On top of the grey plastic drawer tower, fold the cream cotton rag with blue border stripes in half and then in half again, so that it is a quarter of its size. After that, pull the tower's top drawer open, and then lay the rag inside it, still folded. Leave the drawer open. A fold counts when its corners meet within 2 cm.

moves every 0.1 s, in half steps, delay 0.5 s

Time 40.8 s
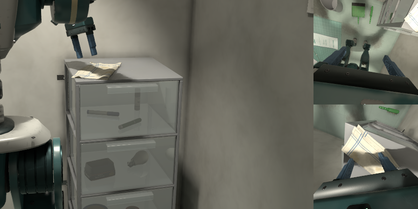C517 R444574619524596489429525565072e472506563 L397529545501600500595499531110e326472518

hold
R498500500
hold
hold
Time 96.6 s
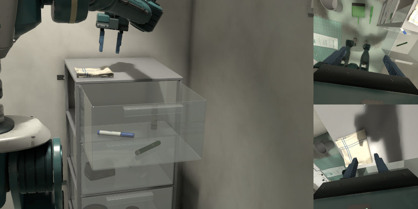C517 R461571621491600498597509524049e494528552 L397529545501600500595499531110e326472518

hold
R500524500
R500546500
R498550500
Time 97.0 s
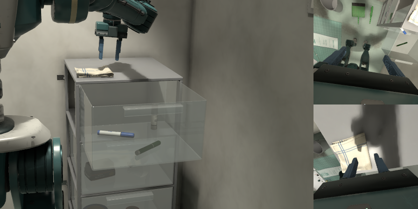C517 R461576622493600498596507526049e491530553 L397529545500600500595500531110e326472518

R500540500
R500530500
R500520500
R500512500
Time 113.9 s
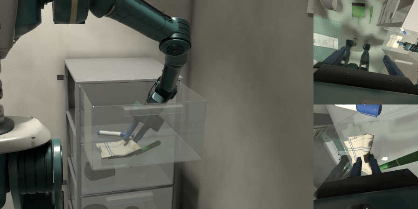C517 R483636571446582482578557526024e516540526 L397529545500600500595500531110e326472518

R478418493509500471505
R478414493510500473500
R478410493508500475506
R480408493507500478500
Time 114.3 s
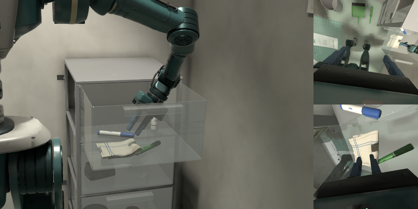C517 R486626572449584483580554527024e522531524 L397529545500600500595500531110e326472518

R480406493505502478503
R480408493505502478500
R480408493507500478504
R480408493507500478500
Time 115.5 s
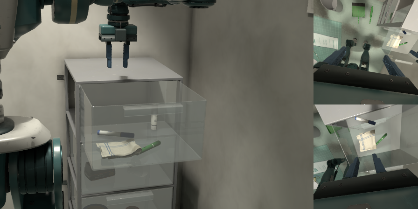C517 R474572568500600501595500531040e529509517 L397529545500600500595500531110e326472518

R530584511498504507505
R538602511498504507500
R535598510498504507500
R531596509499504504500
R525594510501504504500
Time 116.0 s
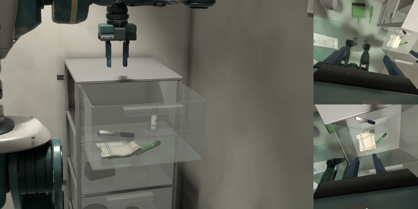C517 R474571568500600500595500531040e529509517 L397529545500600500595500531110e326472518

R521592511
R515590511e485534522
R511586510500500500500
R509586510
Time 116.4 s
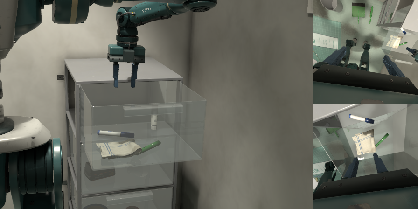C517 R480591570495600498596505528045e529511517 L397529545501600500595499531110e326472518

R510588508
R510582508
R507550504
R502516501
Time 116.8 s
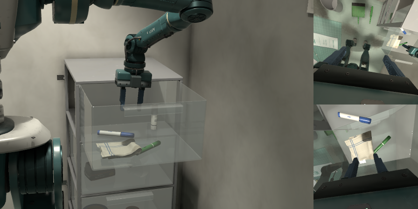C517 R485611572493600498596507526045e527518521 L397529545501600500595499531110e326472518

hold
hold
R502520501
R502540501
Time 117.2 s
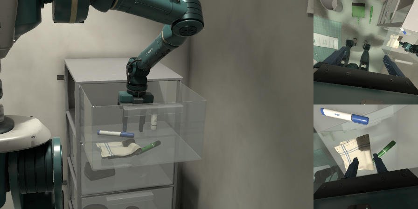C517 R487629574493600498596507526045e522528525 L397529545500600500595499531110e326472518

R502540500
R502528500
R502522500
R500518500
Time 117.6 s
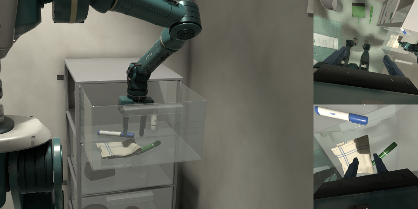C517 R487632574493600498596507527045e522529525 L397529545500600500595499531110e326472518

hold
R500502500
R500500500
hold
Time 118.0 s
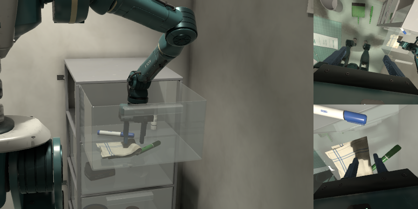C517 R488639574493600498596507527045e519534526 L397529545500600500595500531110e326472518

hold
R500504500
R500508500
hold
hold
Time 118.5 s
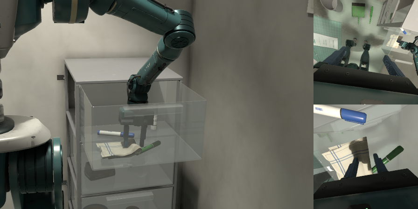C517 R488641574493600498596507527045e518535527 L397529545500600500595500531110e326472518

hold
R500504500
R500508500
hold
hold
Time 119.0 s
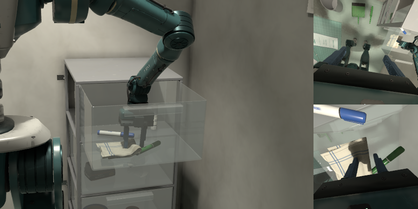C517 R488642574493600498596507527045e518536527 L397529545500600500595500531110e326472518

hold
R496506499
R491506498500500500490
R486506495
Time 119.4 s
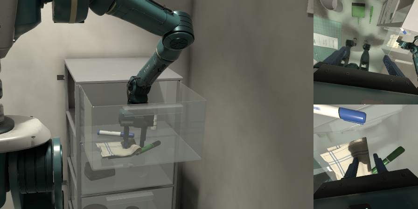C517 R488643574494600498596507527045e517536527 L397529545501600500595499531110e326472518

R482506494499500502479
R486506495
R489506497500500500490
R487506497500500500490
R491506496500500500492
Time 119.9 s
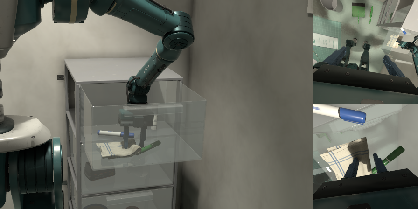C517 R487643574494600499596506527039e517536527 L397529545500600500595499531110e326472518

R493508498500500500493
R498508499500500500495
hold
R497504497
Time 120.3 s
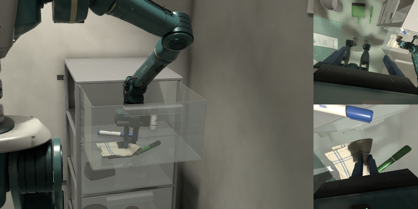C517 R484642573493600498596507526014e517537527 L397529545501600500595499531110e326472518

R493482496
R488458495
R485440498
R484436496500500498500
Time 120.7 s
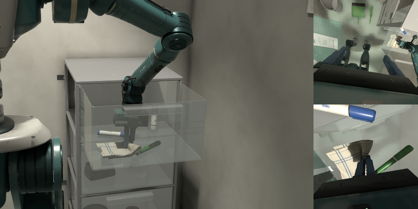C517 R483642573493600498596507527005e517537527 L397529545501600500595499531110e326472518

R483432492499500496500
R479426489501500496500
R478426487501500496500
R478424487501500496500
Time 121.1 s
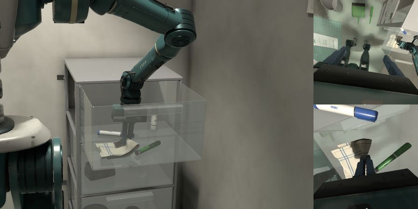C517 R481637572493600498596507526005e519534527 L397529545500600500595500531110e326472518

R478426487500500494500
R480430487500500494500
R487456491
hold
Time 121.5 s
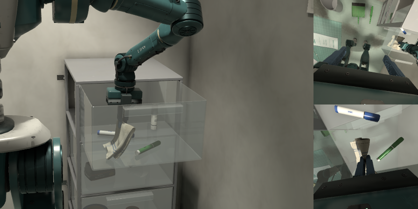C517 R477621570496600499596504527005e523527525 L397529545500600500595500531110e326472518

hold
hold
hold
hold
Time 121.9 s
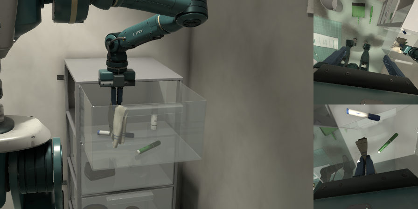C517 R473606568500600500596500526005e525520523 L397529545500600500595500531110e326472518

hold
hold
hold
hold
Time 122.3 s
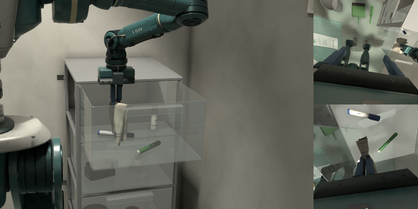C517 R473606568500600500596500526005e525520523 L397529545500600500595500531110e326472518

hold
hold
hold
hold
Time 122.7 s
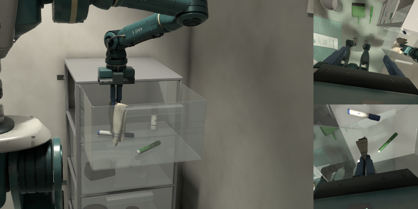C517 R473606567500600500596500526005e525520523 L397529545500600500595500531110e326472518

hold
hold
hold
hold
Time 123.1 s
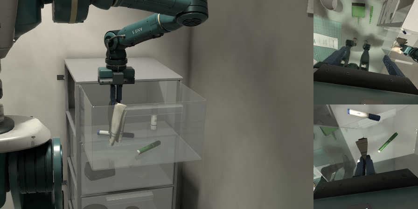C517 R473606567500600500596500527005e525520523 L397529545500600500595500531110e326472518

hold
hold
hold
hold
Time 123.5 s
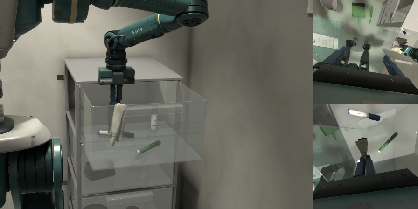C517 R473606567500600500596500527005e525520523 L397529545500600500595500531110e326472518

hold
hold
hold
hold
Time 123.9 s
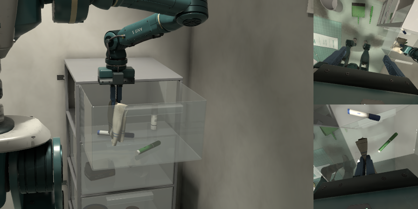C517 R473606567500600500596500527005e525520523 L397529545500600500595500531110e326472518

hold
hold
hold
hold
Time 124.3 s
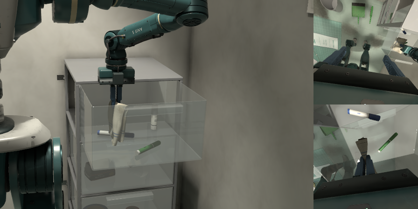C517 R473606567500600500596500527005e525520523 L397529545500600500595500531110e326472518

hold
R500500502498516500500
R503500503497532503500
R505500505497538505500
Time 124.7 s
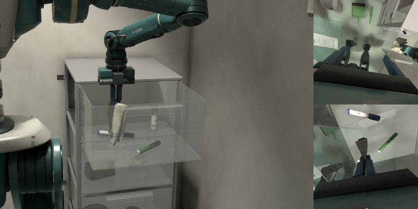C517 R473606567500600500596500527005e525520523 L397529545500600500595500531110e326472518

R507500504497538505500
R505498505497536503500
R505498505497536503500
R505500505495536503500
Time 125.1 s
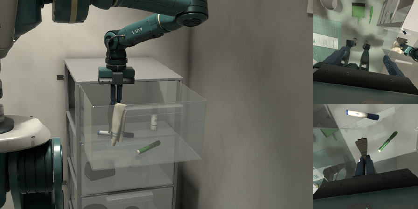C517 R473606568499600499598501519005e525520523 L397529545500600500595500531110e326472518

R507502504495538505500
R505500505497538505500
R505500505497536503500
R505500505495536503500
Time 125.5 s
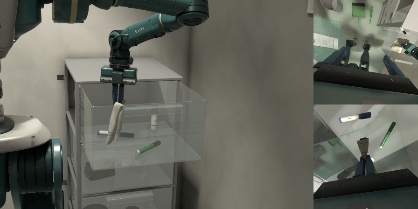C517 R474605569496600497600504491005e526519523 L397529545500600500595500531110e326472518

R503500505495536503500
R503500503495536503500
R501500504493536504500
R501500504493536504500
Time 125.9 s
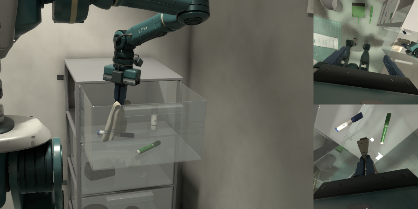C517 R475606570492600496593506464005e526519522 L397529545500600500595500531110e326472518

R499500502491536504500
R499500502491536504500
R499500502491536504500
R499500502491536504500
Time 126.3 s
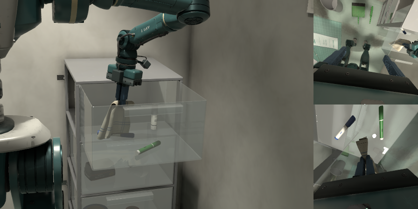C517 R476606571488599494580506440005e526519522 L397529545500600500595500531110e326472518

R498500500489536505500
R496500501489534505500
R496500501489534505500
R496500501489534505500
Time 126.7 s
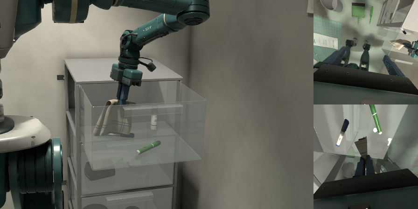C517 R476606571483598491560503420005e526519522 L397529545500600500595500531110e326472518

R496500501489536505500
R497500503489536505500
R497500503489536505500
R494500501489534505500
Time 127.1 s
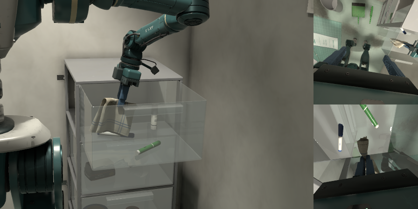C517 R475606572477597489537498407005e526519522 L397529545500600500595500531110e326472518

R494500501488534503500
R494498501486534503500e499494504
R492500500487534505500
R490500501486534503500
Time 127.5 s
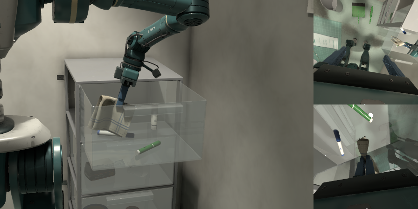C517 R475606572471595488512491401005e526520522 L397529545500600500595500531110e326472518

R489500497482534503500
R485500498482534503500
R483500496482532503500
R483500496483532504500
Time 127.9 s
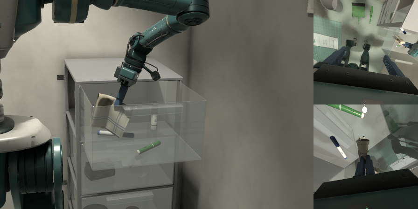C517 R473606572465593487486481403005e526519522 L397529545500600500595500531110e326472518

R483500498483532504500
R483502496482532503500
R481504497480532503500
R481504497480532503500
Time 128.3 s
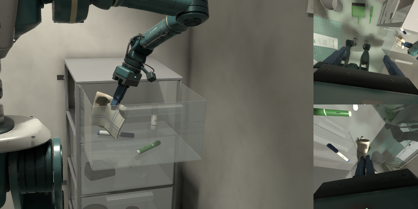C517 R470606572460590485463469412005e526520523 L397529545500600500595500531110e326472518

R481506497482532503500
R478510495482532501500
R474516494480532501500
R470522495480532501500
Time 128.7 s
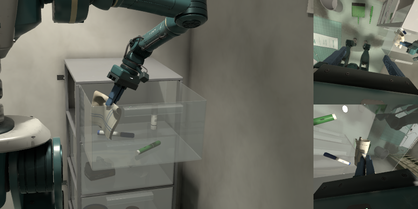C517 R467606571454587484444458428005e525521523 L397529545500600500595500531110e326472518

R472528495482530501500e489514513
R484534496484522500500e487512516
R503538503490516501500
R518538508
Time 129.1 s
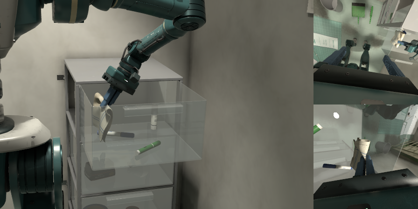C517 R462608570449585483430448450005e524523524 L397529545500600500595500531110e326472518

R531536509
R540530512500500500500
R547528515
R547526515
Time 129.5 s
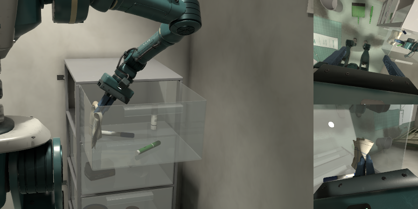C517 R458614569446582482423443472005e522526527 L397529545500600500595500531110e326472518

R543530514
R540534512
R538536511
R532538511
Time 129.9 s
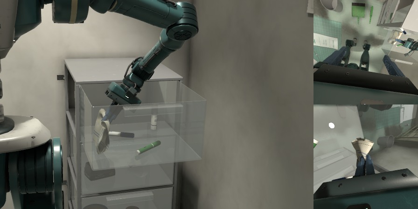C517 R463621571445582482422443474005e520530528 L397529545501600500595499531110e326472518

R524538506
R520538505500502498500
R516534504
R509522502
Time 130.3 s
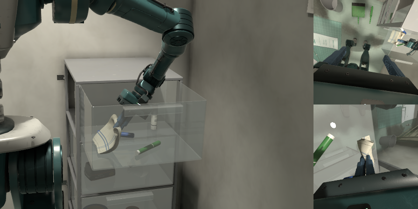C517 R474628575445582482423442474005e518534528 L397529545501600500595499531110e326472518

R502508501500500500500
hold
hold
hold
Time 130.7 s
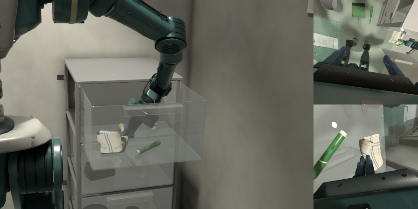C517 R479636576446582482422443474005e513540530 L397529545500600500595499531110e326472518

R502500501500500500514
R504500501500500500517
R507498502
R509494504500500500503
R514484505
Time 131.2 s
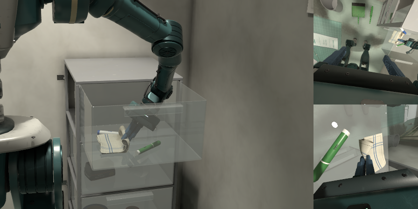C517 R480638577446582482422443474005e511542531 L397529545500600500595500531110e326472518

R520474505
R522462507
R520454507502498500500
R511448503507488496500
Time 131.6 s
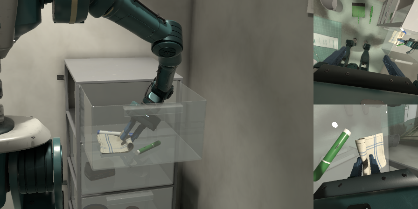C517 R481638577446582482422443474022e511542531 L397529545500600500595500531110e326472518

R500444500514478490503
R496444499519474487500
R493444498519474487500
R493440498517474487500
